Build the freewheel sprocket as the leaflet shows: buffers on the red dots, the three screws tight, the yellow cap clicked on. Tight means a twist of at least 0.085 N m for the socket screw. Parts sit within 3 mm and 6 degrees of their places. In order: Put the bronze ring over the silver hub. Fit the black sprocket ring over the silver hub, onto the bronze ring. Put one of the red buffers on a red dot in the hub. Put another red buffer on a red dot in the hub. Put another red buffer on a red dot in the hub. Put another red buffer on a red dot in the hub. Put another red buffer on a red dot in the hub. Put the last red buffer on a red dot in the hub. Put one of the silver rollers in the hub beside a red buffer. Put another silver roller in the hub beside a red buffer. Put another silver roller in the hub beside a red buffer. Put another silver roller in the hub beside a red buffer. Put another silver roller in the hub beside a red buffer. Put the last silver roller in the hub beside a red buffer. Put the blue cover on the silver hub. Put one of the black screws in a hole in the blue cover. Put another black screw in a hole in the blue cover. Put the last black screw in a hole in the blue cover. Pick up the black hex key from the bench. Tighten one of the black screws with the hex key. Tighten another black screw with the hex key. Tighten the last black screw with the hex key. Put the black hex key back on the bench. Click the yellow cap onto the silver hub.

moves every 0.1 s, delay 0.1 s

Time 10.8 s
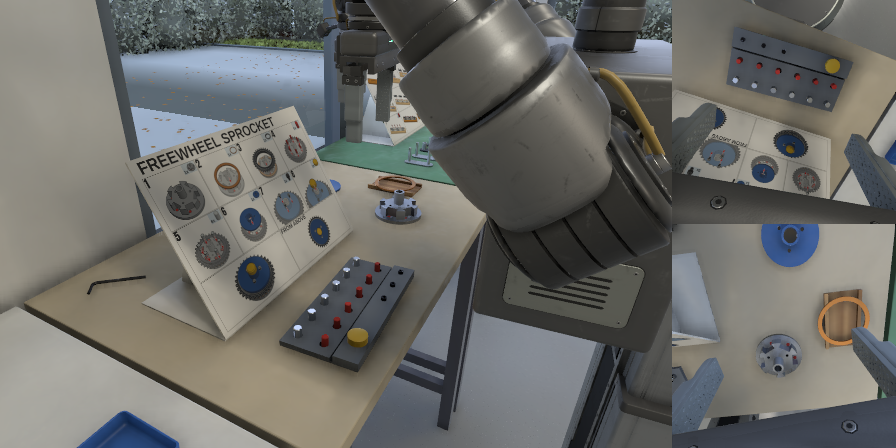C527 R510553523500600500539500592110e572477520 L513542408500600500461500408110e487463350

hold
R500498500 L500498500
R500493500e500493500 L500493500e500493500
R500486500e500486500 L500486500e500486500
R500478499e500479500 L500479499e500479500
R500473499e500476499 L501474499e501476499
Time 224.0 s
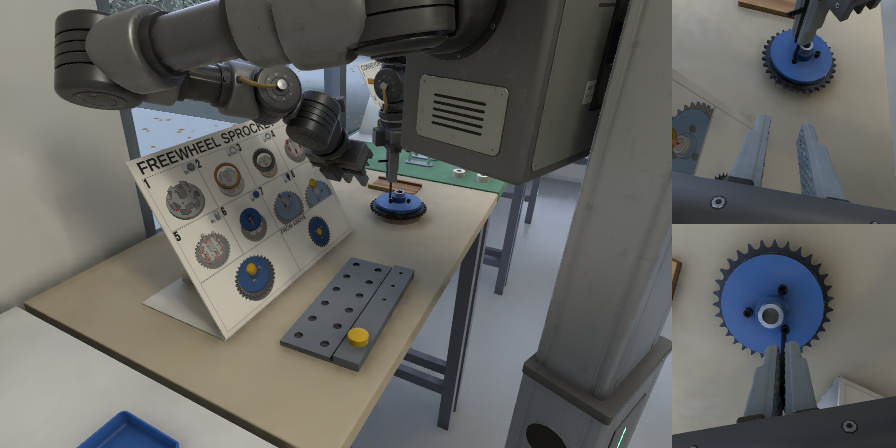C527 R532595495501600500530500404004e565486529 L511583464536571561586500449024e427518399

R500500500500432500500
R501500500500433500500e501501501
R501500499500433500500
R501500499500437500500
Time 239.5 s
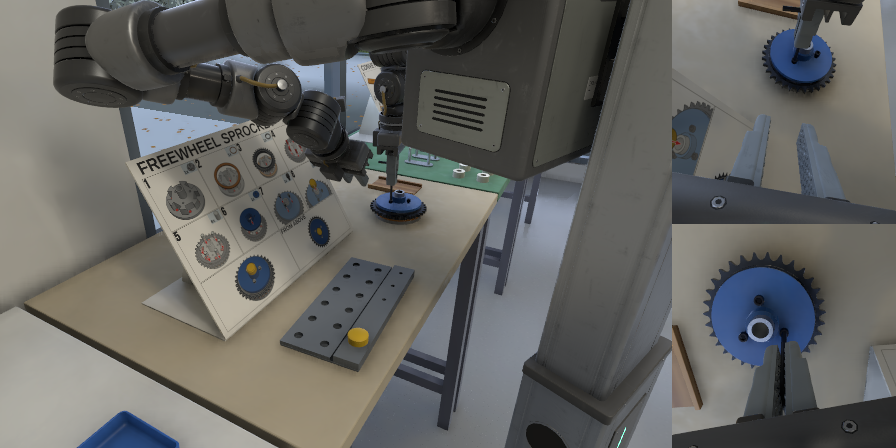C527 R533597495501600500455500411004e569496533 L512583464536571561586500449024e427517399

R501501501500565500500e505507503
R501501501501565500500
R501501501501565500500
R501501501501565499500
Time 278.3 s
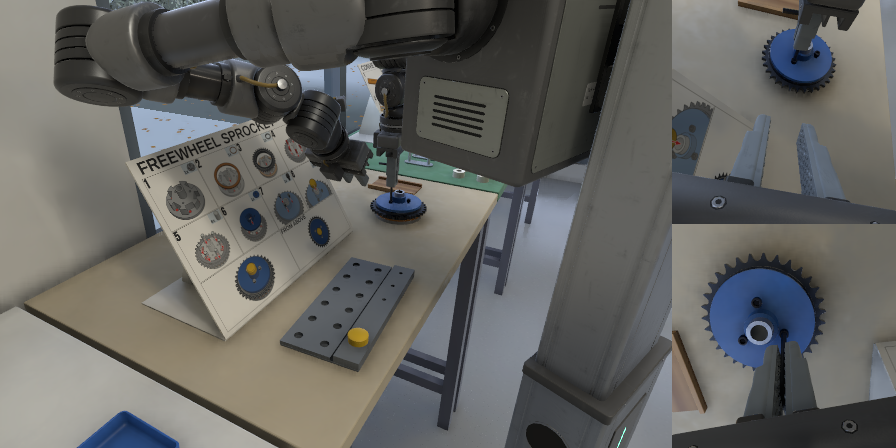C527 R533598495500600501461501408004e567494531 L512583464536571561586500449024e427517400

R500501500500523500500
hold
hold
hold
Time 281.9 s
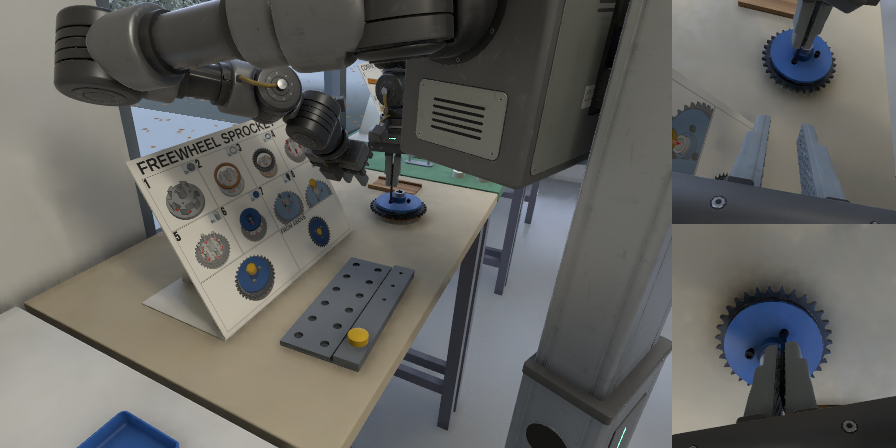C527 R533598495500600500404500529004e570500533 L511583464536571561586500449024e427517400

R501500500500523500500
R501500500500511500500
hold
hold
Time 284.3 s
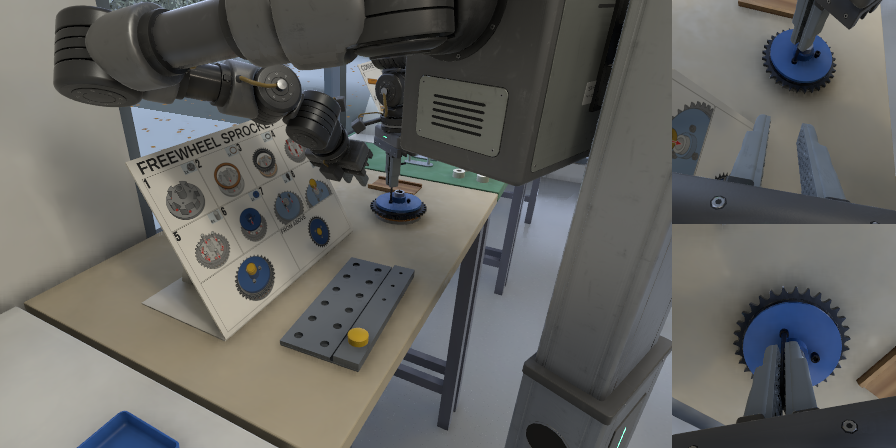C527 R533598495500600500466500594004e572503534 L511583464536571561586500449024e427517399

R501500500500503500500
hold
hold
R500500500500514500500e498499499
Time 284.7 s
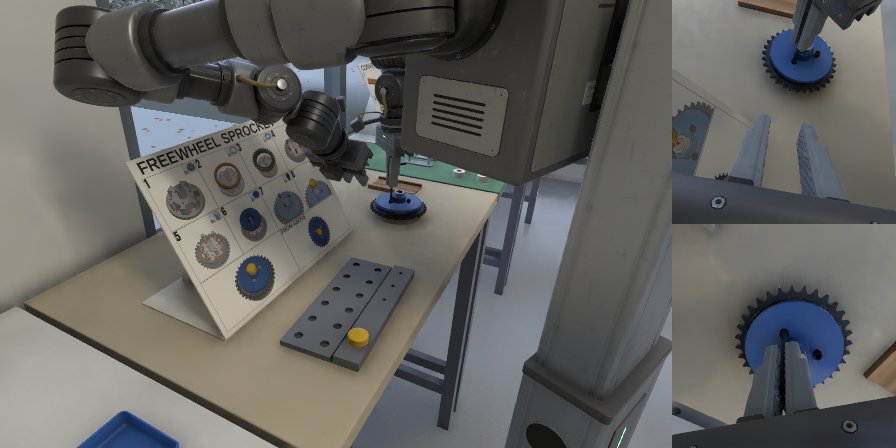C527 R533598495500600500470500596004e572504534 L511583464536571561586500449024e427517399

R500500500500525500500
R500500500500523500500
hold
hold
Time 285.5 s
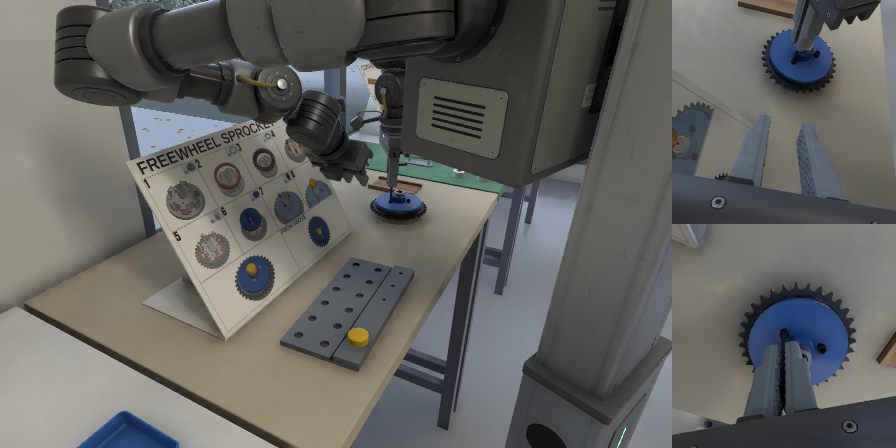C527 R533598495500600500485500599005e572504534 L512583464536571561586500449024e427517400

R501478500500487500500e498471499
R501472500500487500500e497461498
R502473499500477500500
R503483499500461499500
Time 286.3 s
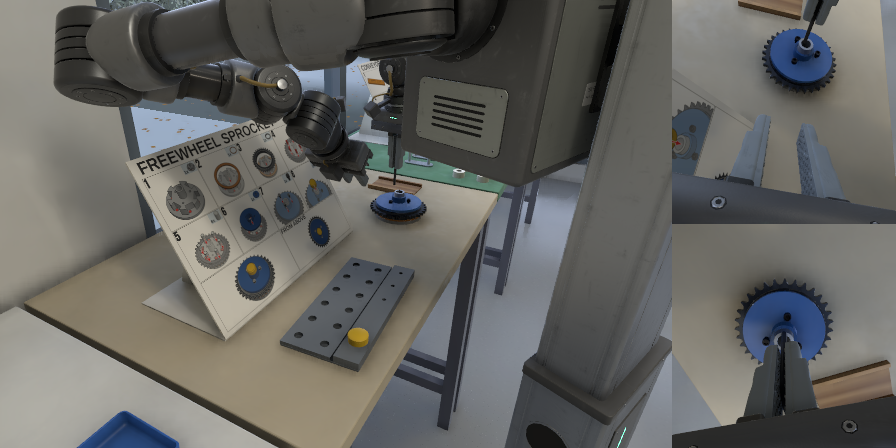C527 R535587495500600500413500550004e572489534 L511583464536571561586500449024e427517399

R504499499500439500500e503500502
R505500500500440500500e504502502
R505500500500440500500e501496500
R505500501500440500500
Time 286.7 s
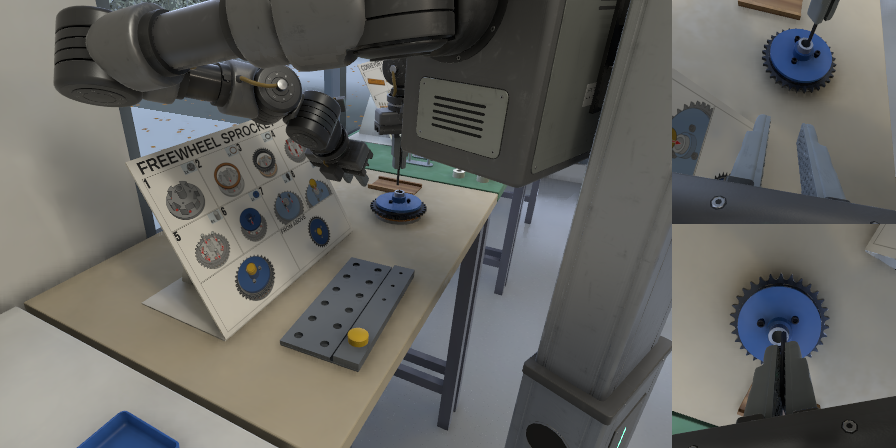C527 R536587495500600500402500482004e573489534 L511583464536571561586500449024e427517400

R505500500500439500500
R505501500500439500500
R505500499500439500500
R505500500500439500500e501495500
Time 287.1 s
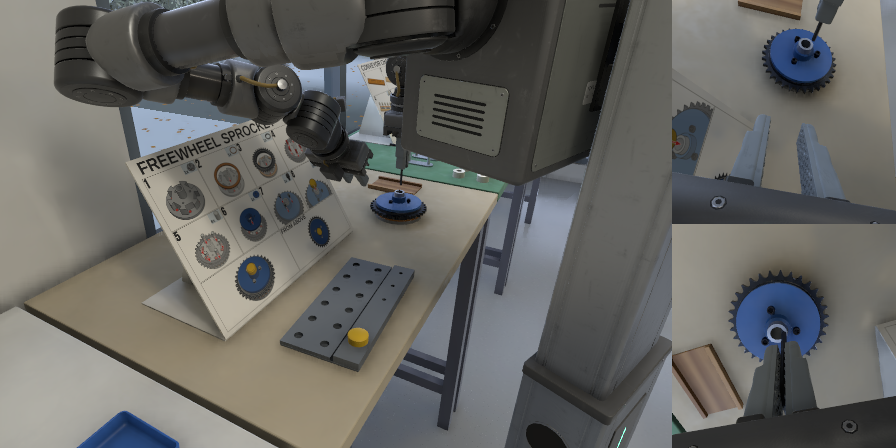C527 R538587495500600500444500417004e573487534 L512583464536571561586500449024e427517399

R505500500500439500500e501493500
R505500500500439500500e502494500
R505500499499439500500e502496500
R505500500500439500500e503496501
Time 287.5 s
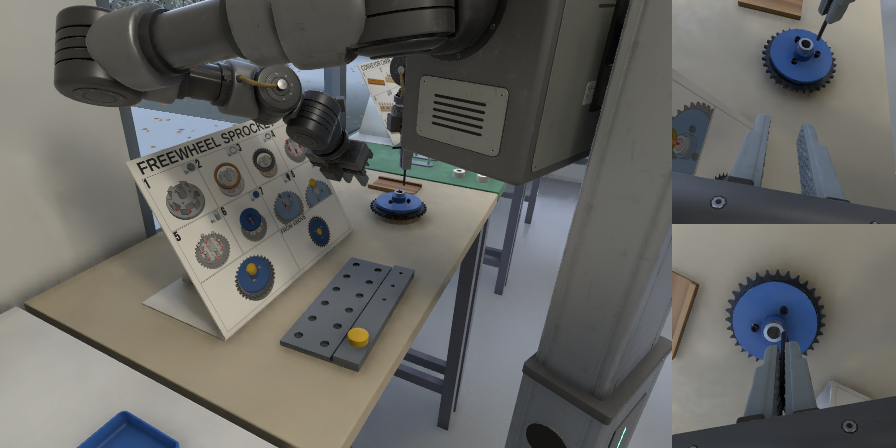C527 R540587495500600500530500405004e573485534 L511583464536571561586500449024e427517399

R505500500500439500500e501495500
R505501500500439500500
R504500500500440500500
R504500500500443500500
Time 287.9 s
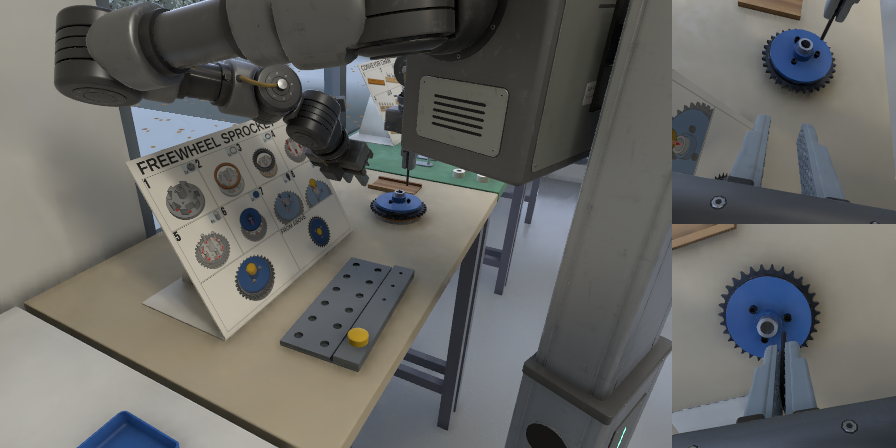C527 R542587495500600500585500447004e574484534 L512583464536571561586500449024e427517399

R504500500500447500500
R504501500500459500500e501497500
R503502500500473500500
R501501500500487500500
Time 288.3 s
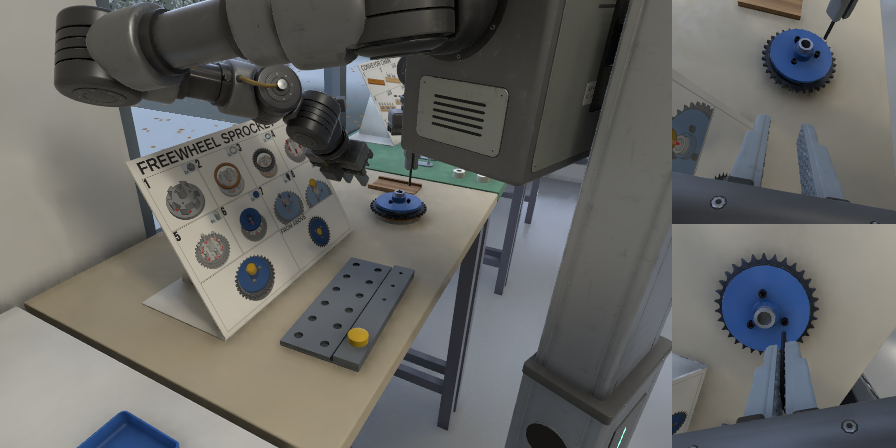C527 R543588495500600500599500517004e575483534 L512583464536571561586500449024e427517399

hold
R500500500500499500500
hold
hold
R500508500
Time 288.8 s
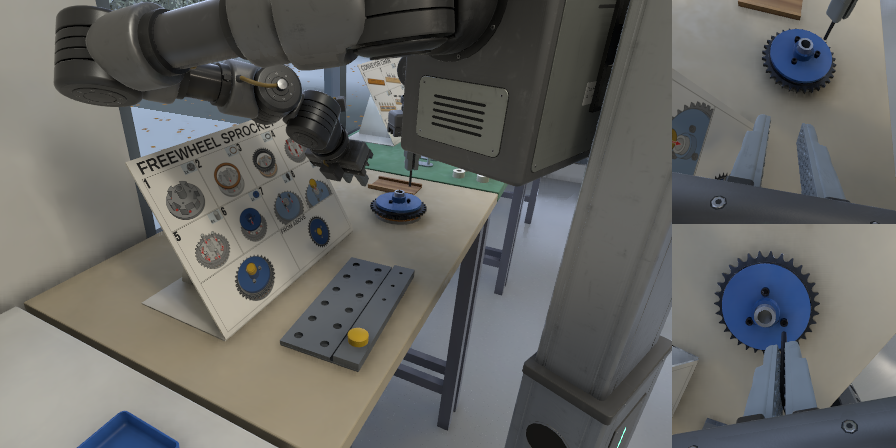C527 R543588495500600500597500524004e575483534 L512583464536571561586500449024e427517399

R500516499
R500520499
R500518500
R500512500
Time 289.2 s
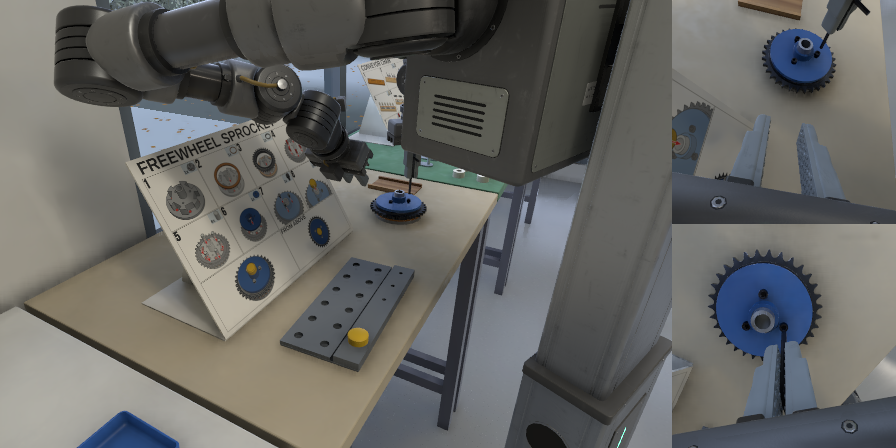C527 R543593495500600500597500524004e574488535 L511583464536571561586500449024e427517399

R500508500500501500500
R500505500500503500500
R501506500500505500500
R500505500499504500500
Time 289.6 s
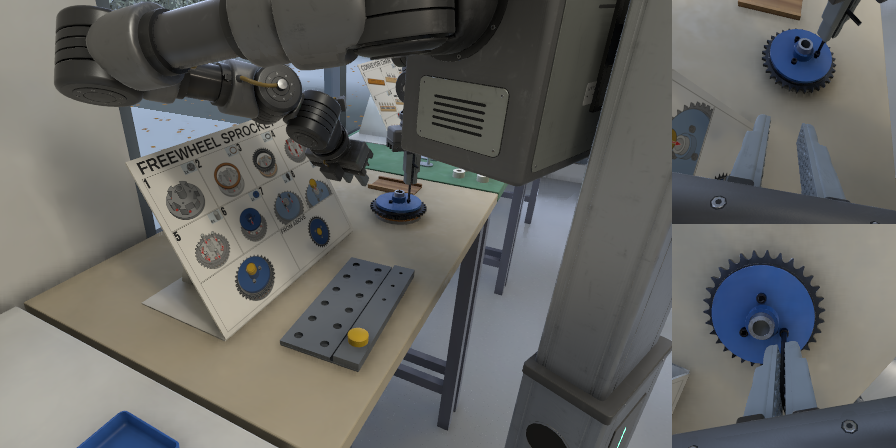C527 R543597495500600500598500522004e573491535 L512583464536571561586500449024e427517399

hold
R500503500499501500500
hold
hold
R500502499500525500500
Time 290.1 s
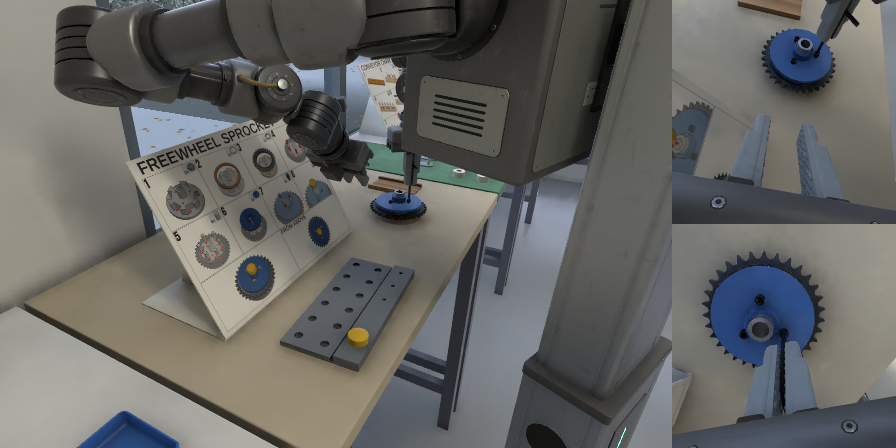C527 R543597495500600500598500519004e574492535 L512583464536571561586500449024e427517399

R500501500500549500500e500502500
R500501500500566500500
R500501500500567500500
R500501500500568500500
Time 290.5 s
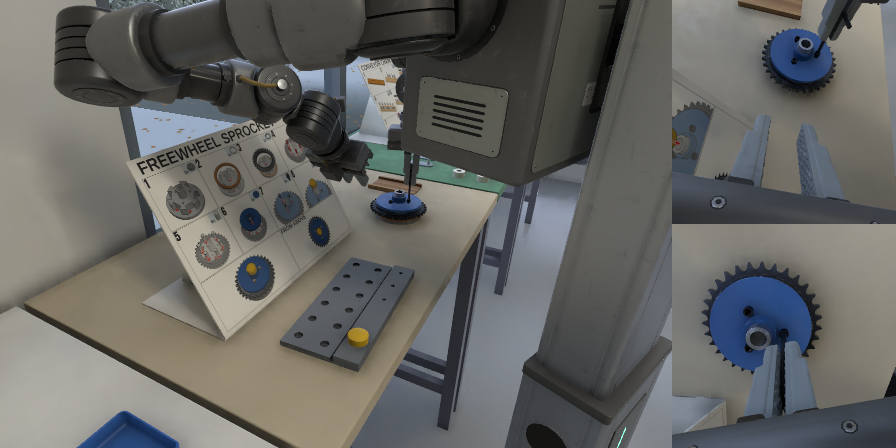C527 R543597495500600500595500469004e574492535 L511583464536571561586500449024e427517399

R500501500500568500500
R500501500500568501500e502505501
R500501500500569500500
R500501500500569500500
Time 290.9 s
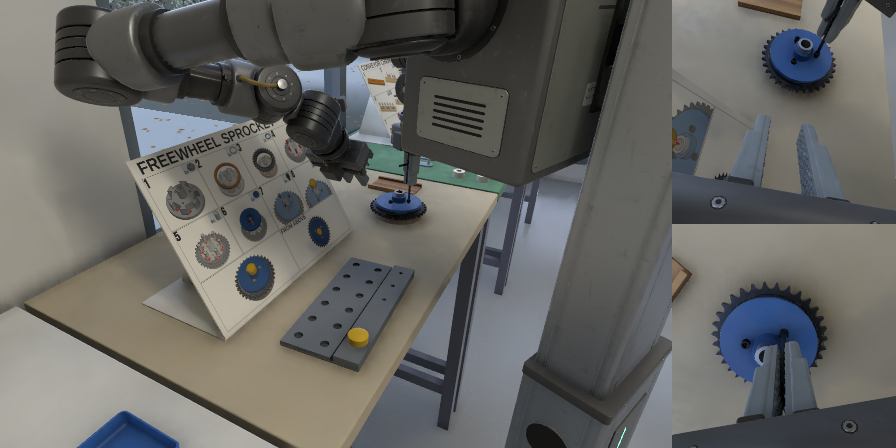C527 R543597495500600500537500407004e575495536 L512583464536571561586500449024e427517400

R500501500500568500500
R500501500500568500500e501505500
R500501500500568500500
R500501500500568500500
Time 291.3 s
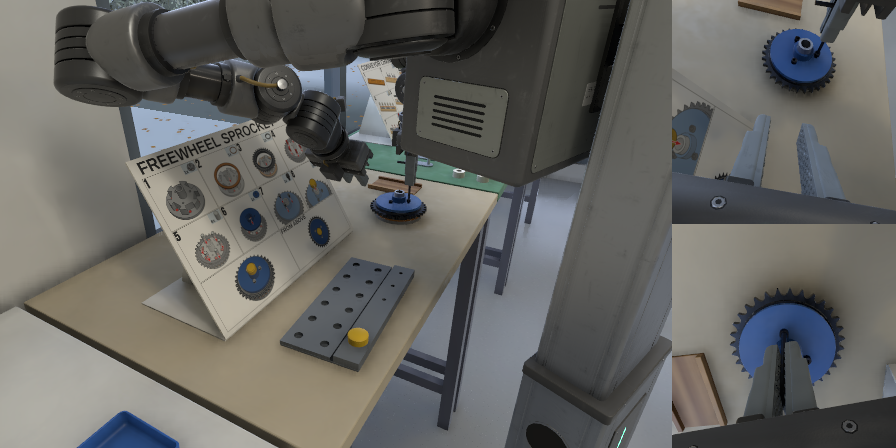C527 R543597495500600500461500408004e576497536 L511583464536571561586500449024e427517400

R500501500501569500500
R500501500500569500500e501504501
R501501500500569500500
R501501500500568500500
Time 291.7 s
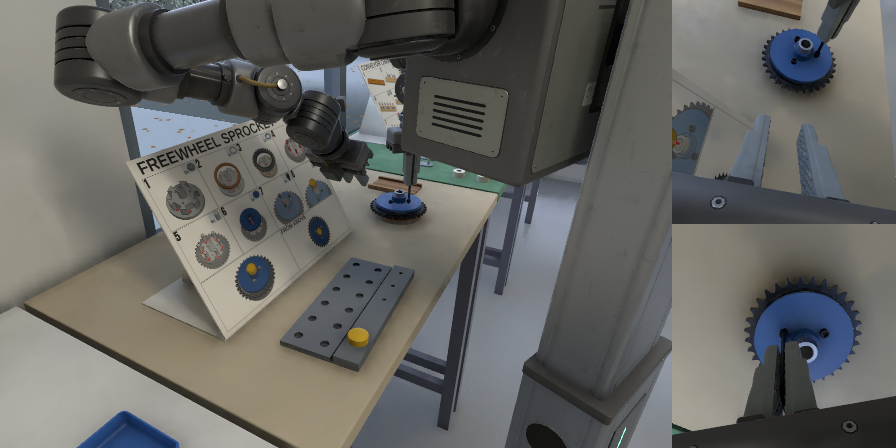C527 R543597495500600500401501484004e576499536 L512583464536571561586500449024e427517400

R501501500500568500500
R500501500500568500500e502506501
R500501500500568500500
R500501500500568500500
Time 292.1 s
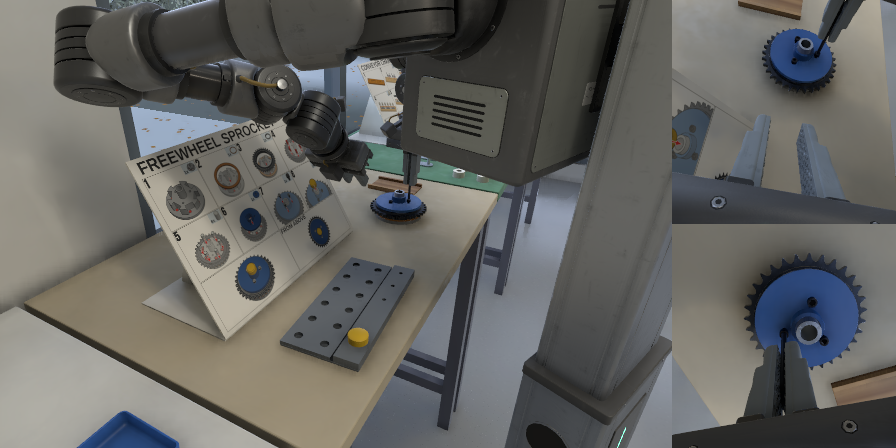C527 R543597495500600500426500567004e578501537 L511583464536571561586500449024e427517399

R501501500500568500500e504505502
R501501500499568500500
R501501500499564500500
R500501500500543500500
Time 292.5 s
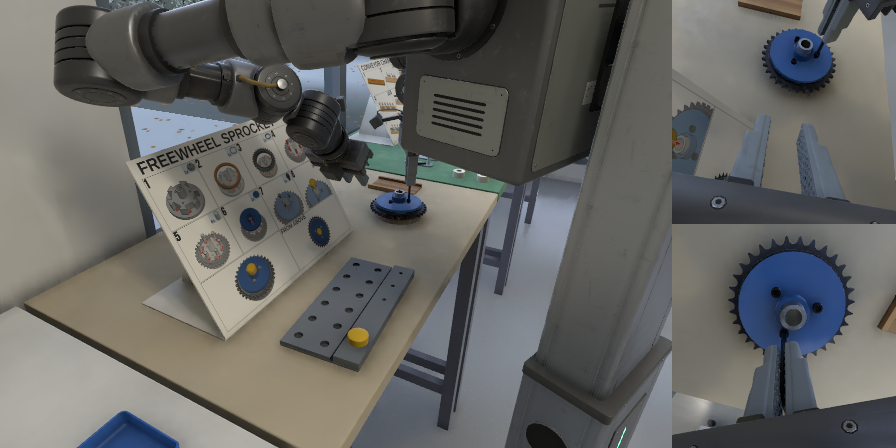C527 R543597495500600500505500600004e579502537 L511583464536571561586500449024e427517399

R500501500500520500500
hold
hold
hold
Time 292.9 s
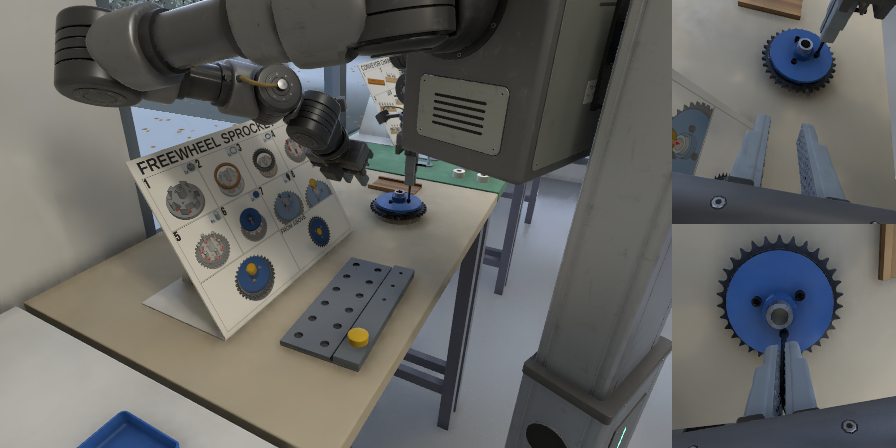C527 R543597495500600500543500590004e579504538 L512583464536571561586500449024e427517399

R501497500500492500500
R501495500500483500500e499492500
R501494500500464499500e496488499
R500497500500447499500
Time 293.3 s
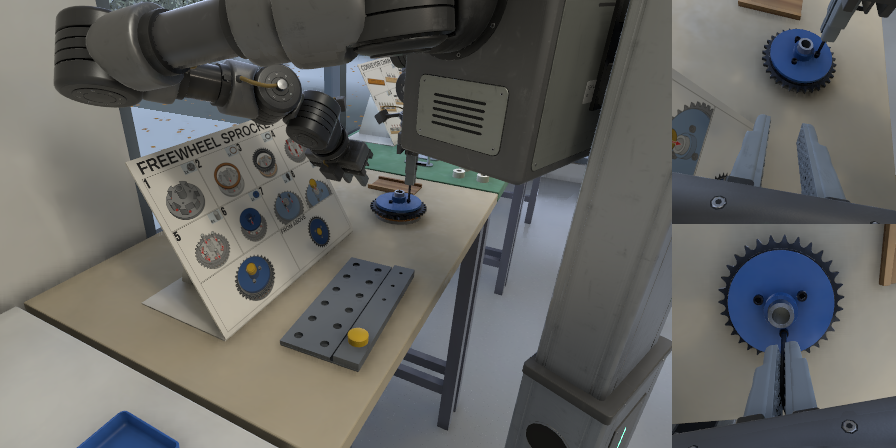C527 R543596495500600500534501594004e579503538 L511583464536571561586500449024e427517399

R500499499500435500500
R500499499500434500500
R500500500500433500500e497494499 Le501500500
R500500500500433500500
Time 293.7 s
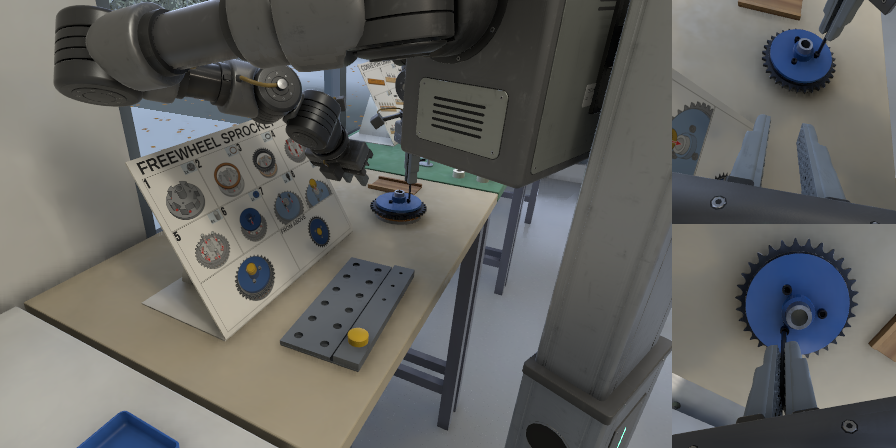C527 R544596495500600500470500596004e578501537 L511583464536571561586500449024e427517400

R500500500500433500500
R500500500500433500500
R500499500500432500500e497494499
R500500500500433500500
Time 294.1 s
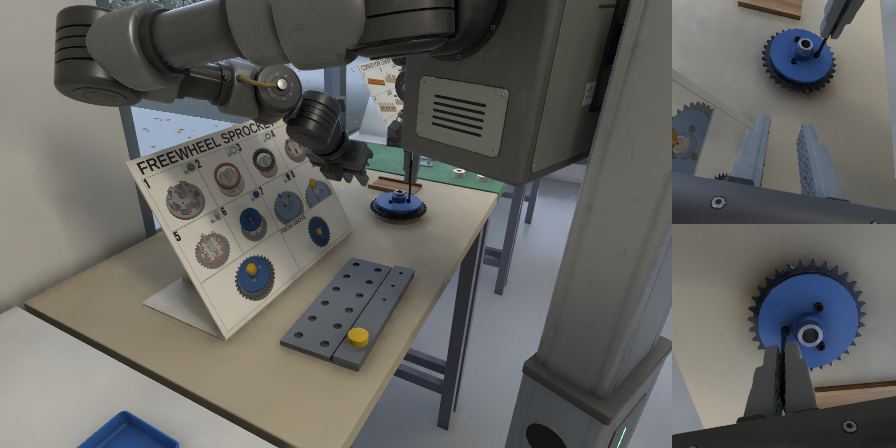C527 R544596495501600500404501528004e577499537 L512583464536571561586500449024e427517400

R500500500500433500500
R500500500500433500500e499494500
R500499500500432500500
R500499500500433500500
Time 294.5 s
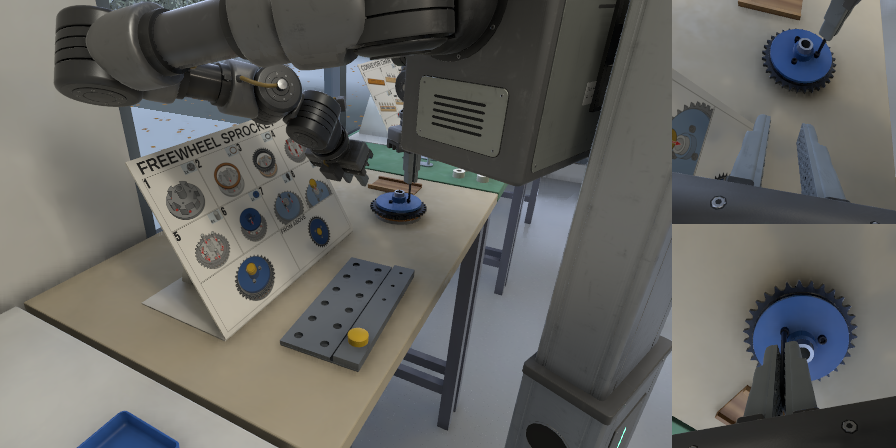C527 R543596495500600501418501443004e576497536 L512583464536571561586500449024e427517400

R500500500500434500500e498494499
R500500500500433500500
R500500500499432500500
R500500500499432500500
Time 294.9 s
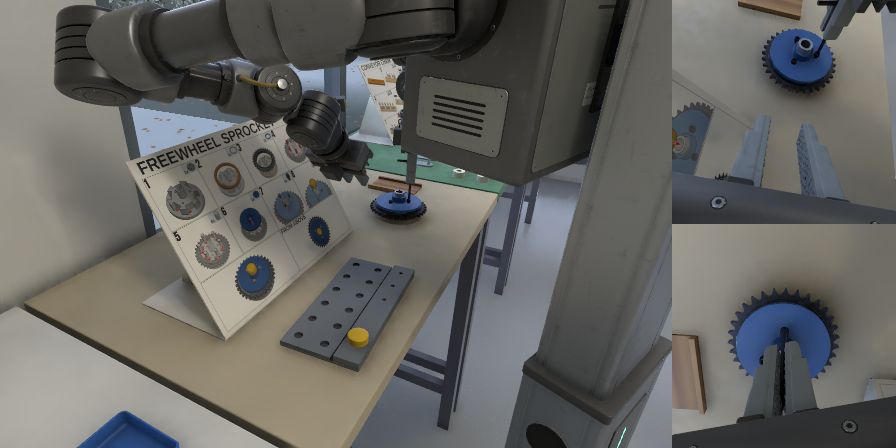C527 R543595495500600501491501400004e575495536 L512583464536571561586500449024e427517400

R500500500500433500500
R500500500500433500500e498494499
R500500500500433500500
R500499500500433500500
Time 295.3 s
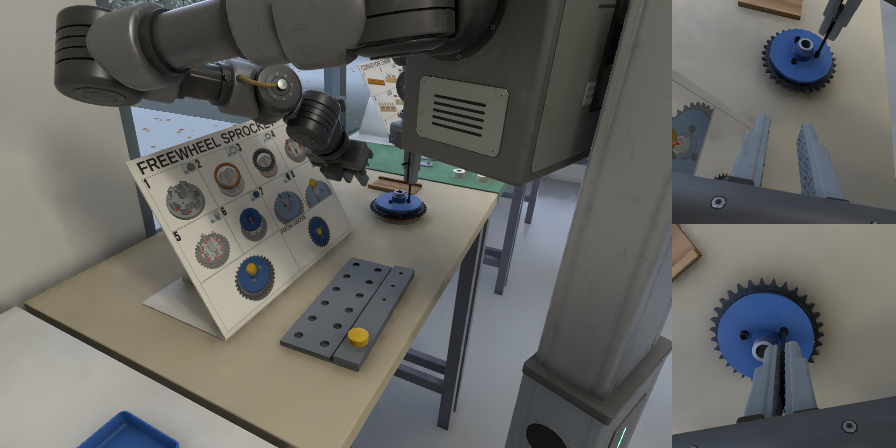C527 R543596495500600500571500430004e575494536 L512583464536571561586500449024e427517399

R500499499500433500500e498493499
R500500500500437500500
R500500500500457500500
hold
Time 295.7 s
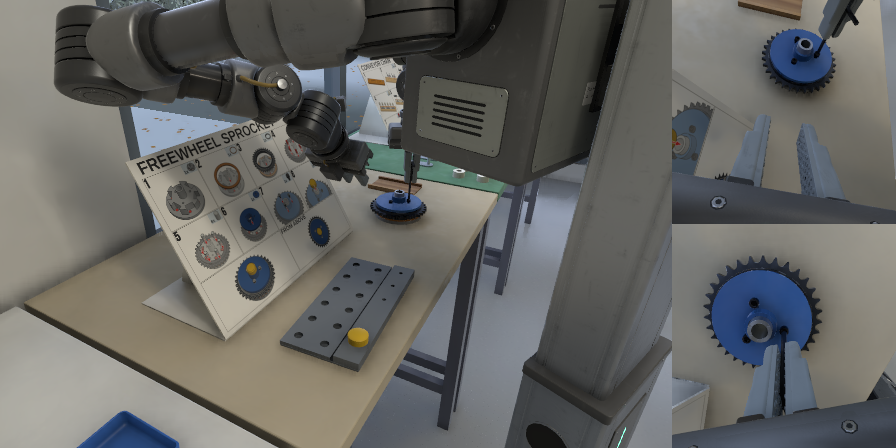C527 R543595495499600500600501509004e574491535 L512583464536571561586500449024e427517399

R500500500500496500500
R500500500
hold
hold
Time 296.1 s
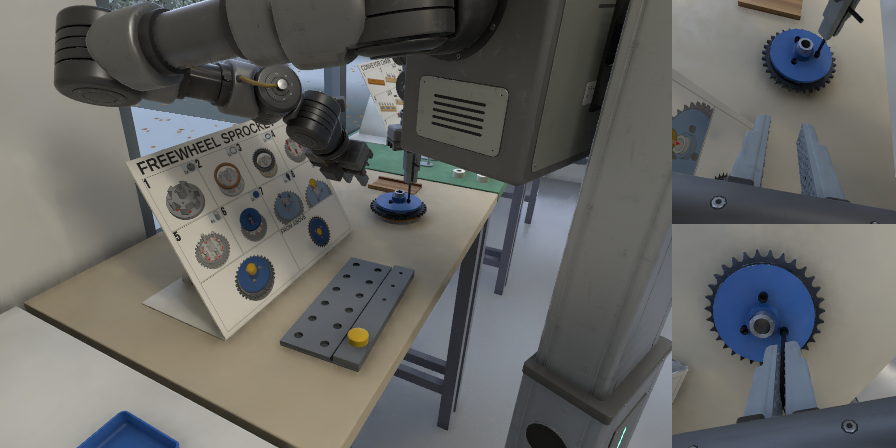C527 R543596495500600500597500526004e574491535 L512583464536571561586500449024e427517399

R500502500
R500504500500502500500
R500505500500504500500
R500503500500517500500
R500502500500538500500
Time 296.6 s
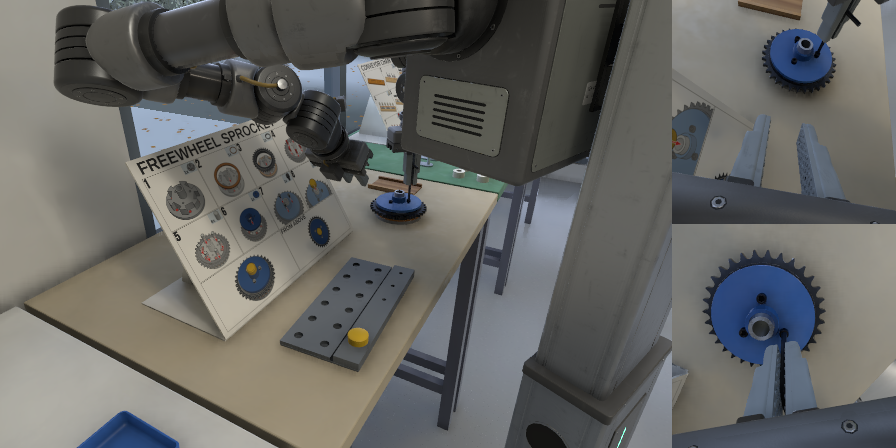C527 R543597495500600500597500523004e574492535 L512583464536571561586500449024e427517399

R500501500500555500500e503504502
R501501500500562500500
R501501500500563500500
R500501500500564500500e502506501
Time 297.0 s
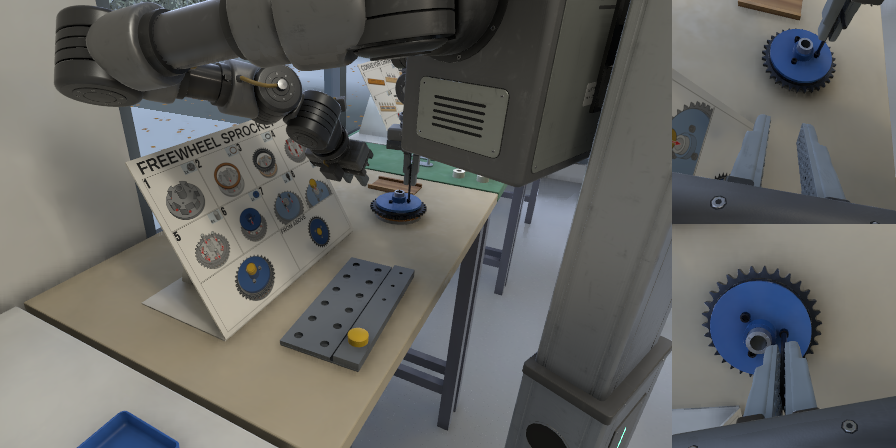C527 R543597495500600500589500455004e574494535 L512583464536571561586500449024e427517400

R500501500500564500500
R500501500500563500500
R501501500500563501500e502505501
R501501500500563500500
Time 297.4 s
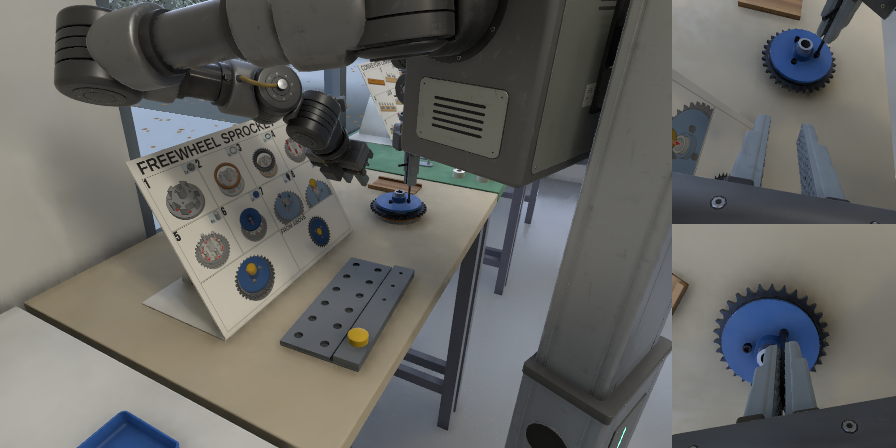C527 R543597495500600500527500404004e575496536 L512583464536571561586500449024e427517400

R500501500500564500500
R500501500500564500500
R500501500500563500500e500505501
R500501500500563500500
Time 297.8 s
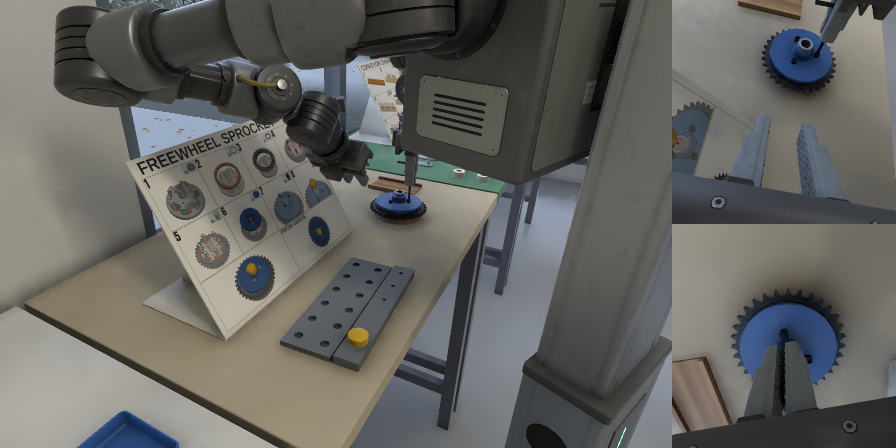C527 R543597495500600500447500415004e576498536 L512583464536571561586500449024e427517399

R500501500500563500500
R500501500500563500500e501504501
R500501500500563500500
R501501500500563500500
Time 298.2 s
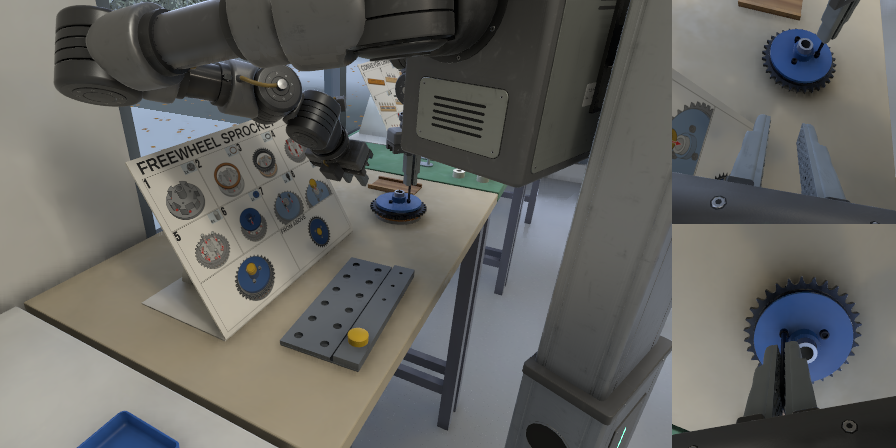C527 R543597495500600500402500481004e577500537 L512583464536571561586500449024e427517400

R501501500500564500500
R501501500500563500500
R500501500500563499500e500504500
R500501500500563499500
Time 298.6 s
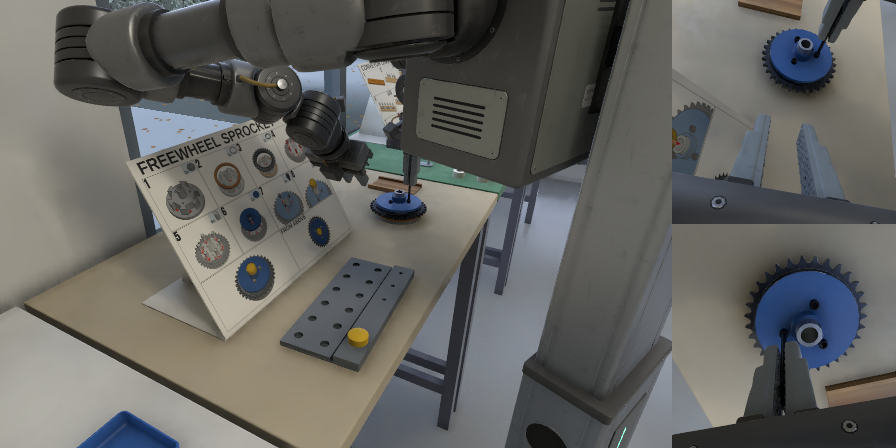C527 R543597495500600500420500560004e578502537 L511583464536571561586500449024e427517400

R501501500500564500500
R501501500500563500500e504504502
R501501500499563500500
R501501500499563500500e500497500
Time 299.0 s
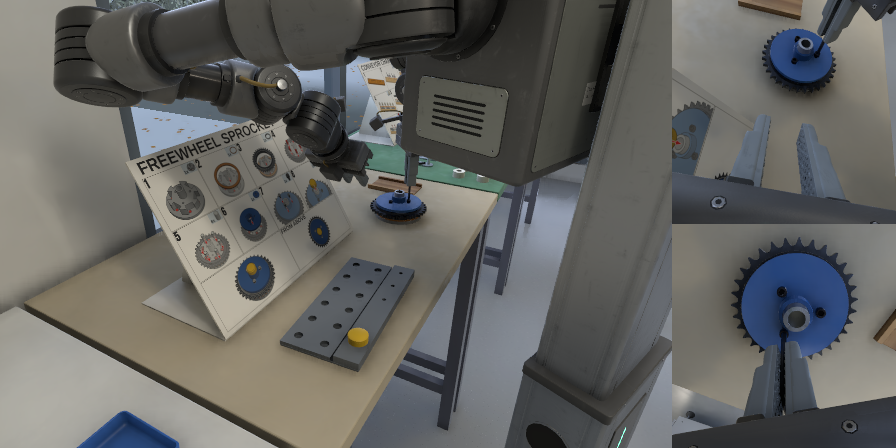C527 R543597495500600500480500598004e578503537 L511583464536571561586500449024e427517399

R501501500500551500500e497492499
R501501500500529500500
hold
hold
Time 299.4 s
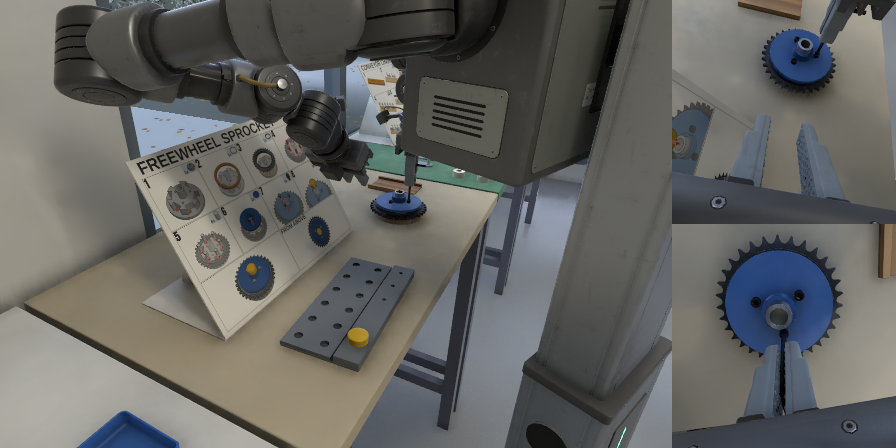C527 R543597495500600500545501589004e578501537 L511583464536571561586500449024e427517400

hold
R500497500500493499500
R500495500500483499500
R500494500500463500500
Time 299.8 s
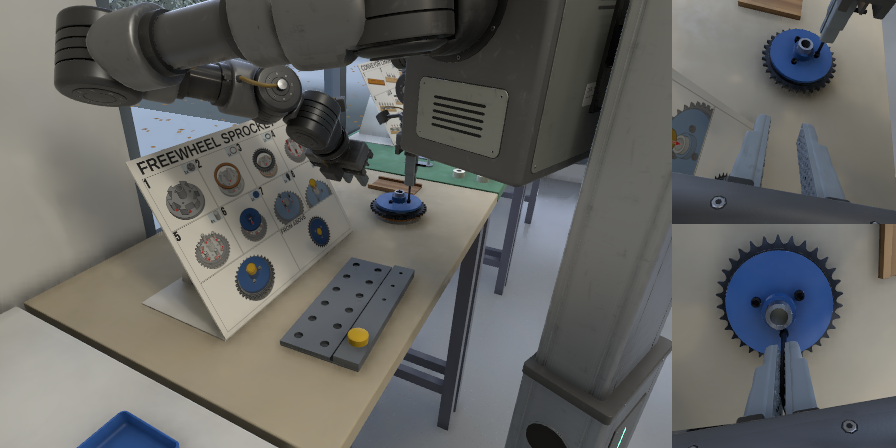C527 R543597495500600499541501591004e578501537 L511583464536571561586500449024e427517400

R501496499500446500500e497493499
R501499499500436500500e496493499
R500500500500433500500
R500500501500433500500
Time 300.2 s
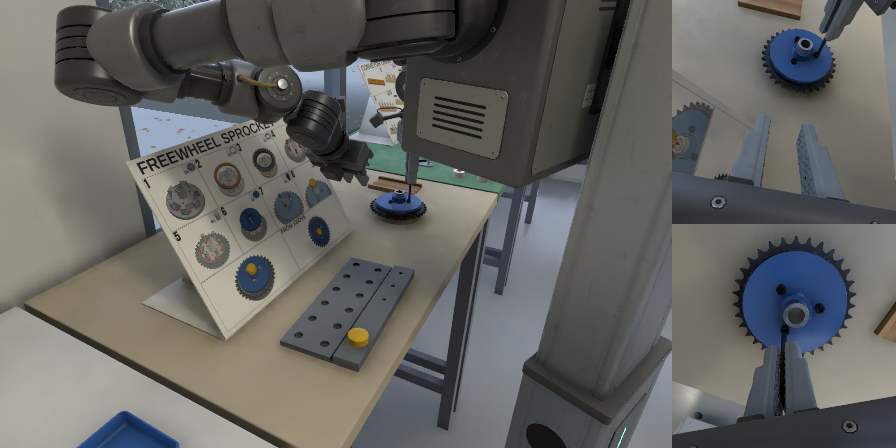C527 R544596495501600499474501596004e577499537 L512583464536571561586500449024e427517400

R500500500500433500500e497495499
R500500500500433500500
R500499500500433500500e497492499
R500500500500433500500
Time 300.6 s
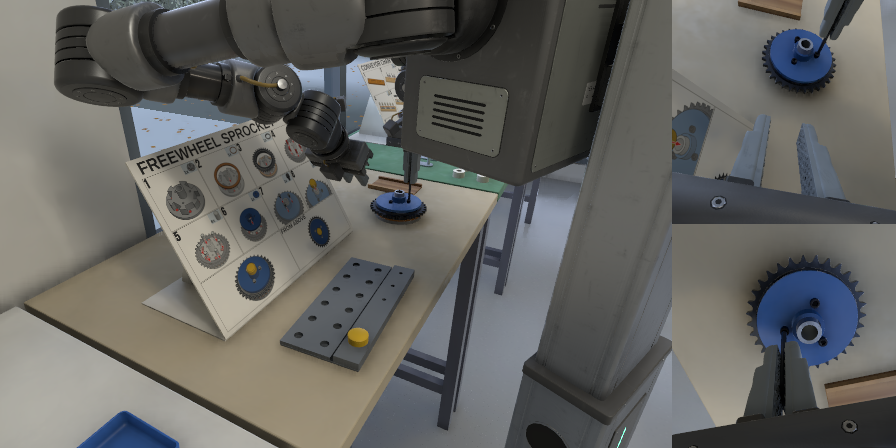C527 R543596495501600500409501541004e576497536 L512583464536571561586500449024e427517399

R500500500500433500500
R500500499500433500500e496494498
R500499500500434501500
R500499500500433501500
